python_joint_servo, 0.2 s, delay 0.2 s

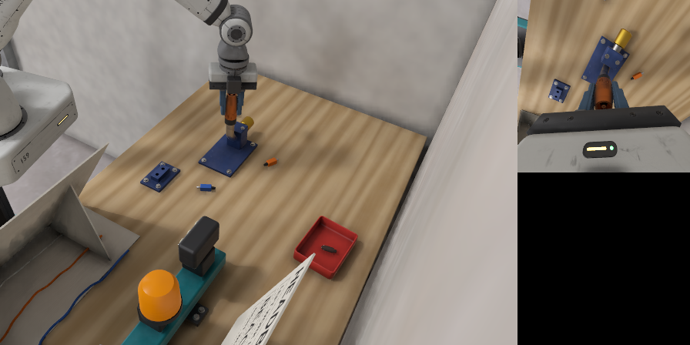R joints -22 35 92 0 53 89, 599 213 154, 0 0 -100, 92 39 0, 29. Torso joints 498. Base. Camera 873 -671 852, -15 70 -70, 96 28 8
arm.servo_j([-0.378, 0.618, 1.604, -0.004, 0.921, 1.545])
arm.gripper.move(0.029)
torso.move(0.498)
base.move(0.000, 0.000, 0.000)

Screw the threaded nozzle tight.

arm.servo_j([-0.378, 0.619, 1.600, -0.002, 0.925, 2.311])
arm.gripper.move(0.000)
